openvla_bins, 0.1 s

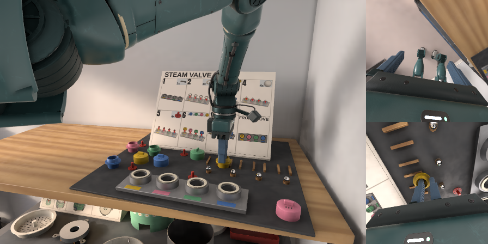R 115 102 691, 1 96 26, -32 25 -91, 15. L -594 -43 501, 1 97 26, 96 -8 27, 110. Base. Camera 1141, -1 -97 -26

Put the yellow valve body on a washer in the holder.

128 128 129 128 128 128 34 128 128 128 128 128 128 255 128 128 128
